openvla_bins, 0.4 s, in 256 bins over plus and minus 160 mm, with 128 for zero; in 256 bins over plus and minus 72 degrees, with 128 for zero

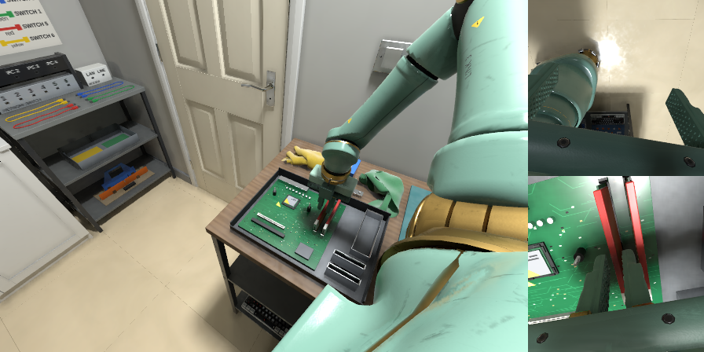R 175 87 638, 0 73 68, 84 37 -40, 15. L -488 475 1, -1 73 68, -69 -50 53, 110. Base. Head -43 43. Camera 566, 0 -73 -68

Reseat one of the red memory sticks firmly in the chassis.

128 136 135 128 128 128 34 128 128 128 128 128 128 255 128 128 128 128 128
